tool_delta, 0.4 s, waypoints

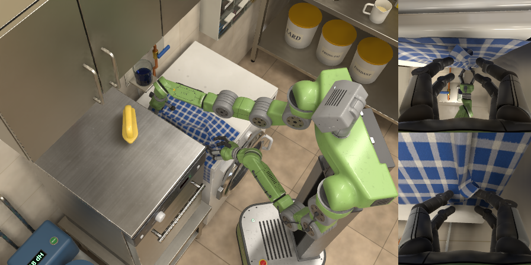R -168 1921 1234, -20 97 11, -49 0 -87, 40, tips 18 -28 146, 18 28 146, -18 28 146, -18 -28 147. L 121 1912 1030, -64 55 54, -64 0 -77, 41, tips 18 28 147, 18 -28 146, -18 -28 147, -18 28 147. Camera 2802, 2 87 50, 100 -3 0

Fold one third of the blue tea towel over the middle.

R491534486500497499499t500499500i500500500m500501500r500500500 L494533485499501499499t500501500i500500500m500500500r500500500
